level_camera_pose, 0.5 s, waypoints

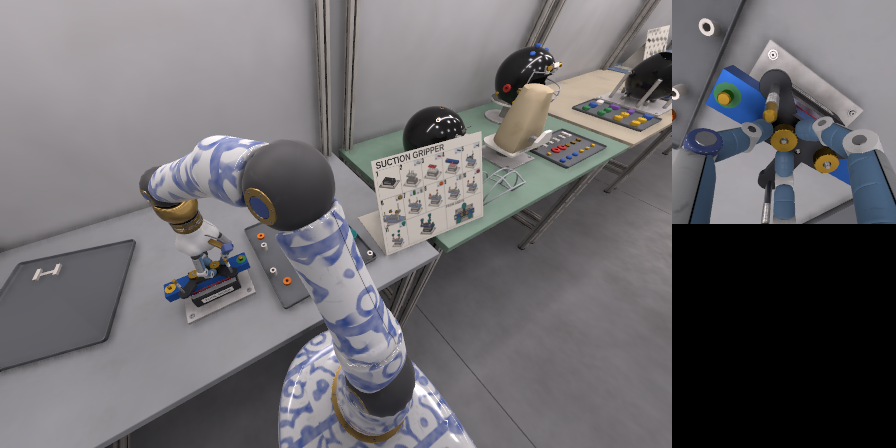R -312 538 362, 0 100 0, -82 0 -58, 24, tips 0 -20 146, 17 11 146, -16 10 146. Base. Head -30 47. Camera 657, 0 73 68, 100 0 0
R422634340500600500418500442024t500500500i500500500m500500500 B500500500 E500500

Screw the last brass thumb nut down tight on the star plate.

R422634340500600500484500401019t500503501i497498501m501499501
